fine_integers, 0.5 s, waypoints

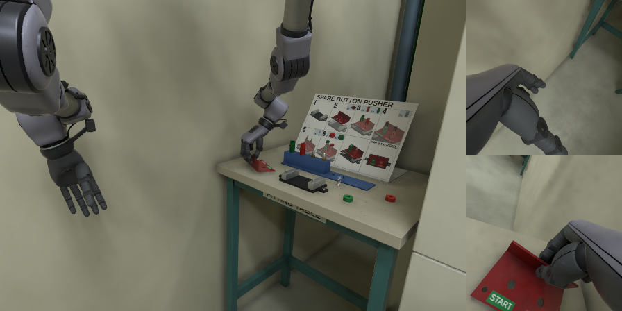R 444 -293 892, 1 -1 -100, -1 100 -1, 0, tips 14 39 124, 21 52 126, 5 52 124, -11 40 61, -27 38 56. L 129 230 934, -52 -32 -79, -84 1 54, 96, tips 15 12 123, 26 -105 124, 5 -106 125, -16 -106 122, -40 -102 103. Base. Camera -553 123 1253, 90 -31 -30, -32 -95 1
44370,-29330,89178,-118,31353,-148,0,1379,3944,12379,2085,5222,12554,500,5191,12398,-1145,4046,6087,-2715,3775,5566,12902,23043,93420,18404,-16927,-2282,9600,1501,1196,12309,2592,-10543,12443,500,-10620,12530,-1612,-10634,12168,-3972,-10203,10318,0,0,0

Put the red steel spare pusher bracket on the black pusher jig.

42498,-30661,94192,7442,30550,-535,0,2069,7810,10053,1893,2871,11295,500,3492,11398,-1151,4178,5625,-2716,3826,5329,12880,22997,93404,18400,-16926,-2279,9600,1500,1196,12309,2592,-10541,12444,500,-10618,12530,-1612,-10633,12168,-3972,-10202,10319,-10,1,0
